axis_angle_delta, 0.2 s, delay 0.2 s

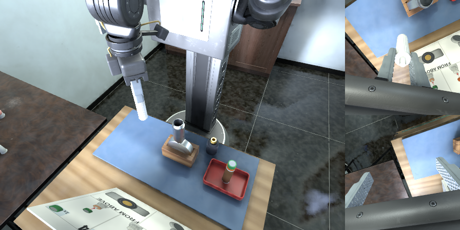R 370 -114 356, 0 0 -100, 0 100 0, 110. L 522 99 310, 1 0 -100, 57 82 0, 24. Camera 761 380 623, -54 -40 -74, -55 83 -4

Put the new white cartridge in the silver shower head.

right position: 0.0 0.1 0.0; rotation: -0.97 -0.24 0.09 0.1
left position: -5.1 7.4 0.0; rotation: -0.13 0.98 -0.15 0.3; gripper: 0.0
